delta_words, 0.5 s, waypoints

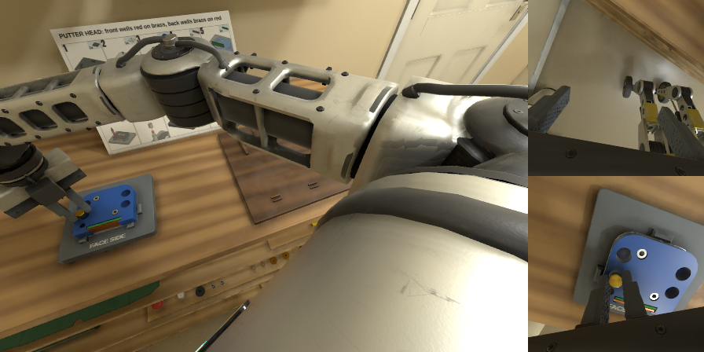R -375 380 218, 0 100 0, 61 0 79, 16. L -434 212 -117, 0 100 0, 77 0 64, 110. Base. Head -44 51. Camera 436, 0 78 63, 100 0 0

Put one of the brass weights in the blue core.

R down 8 tipaway 0 close 16 L right 1 B500500500 E501500
